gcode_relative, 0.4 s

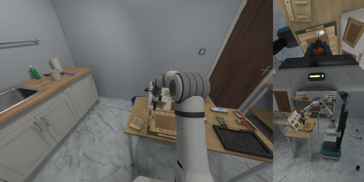R 616 113 985, -1 -1 -100, 98 -18 -1, 33. Base. Camera 10 166 1531, 82 15 -55, 18 -98 0

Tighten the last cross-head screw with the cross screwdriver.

G91 G1 X-1.3 Y-0.1 Z5.3 A0.0 B-0.1 C-9.9 S0.6
